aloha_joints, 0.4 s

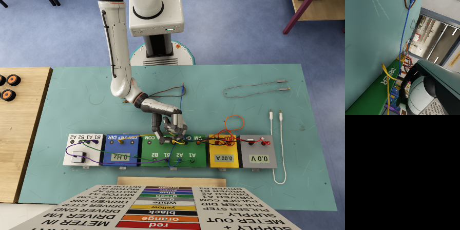R joints 9 41 101 -51 -71 -24, 814 83 84, 95 16 -27, -17 99 1, 0, tips 24 54 155, 26 78 157, 9 64 89, -15 61 79, -31 59 72. Torso joints 495. Base. Camera 933 100 774, -32 -2 -95, 8 100 -5
[0.165, 0.712, 1.767, -0.888, -1.244, -0.416, 0.00, 0.024, 0.054, 0.155, 0.026, 0.078, 0.157, 0.009, 0.064, 0.089, -0.015, 0.061, 0.079, -0.031, 0.059, 0.072, 0.495, 0.000, 0.000, 0.000]

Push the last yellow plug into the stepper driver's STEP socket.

[0.165, 0.722, 1.765, -0.881, -1.247, -0.425, 0.00, 0.025, 0.060, 0.152, 0.027, 0.072, 0.154, 0.009, 0.064, 0.089, -0.015, 0.062, 0.079, -0.031, 0.059, 0.072, 0.495, 0.000, 0.000, 0.000]
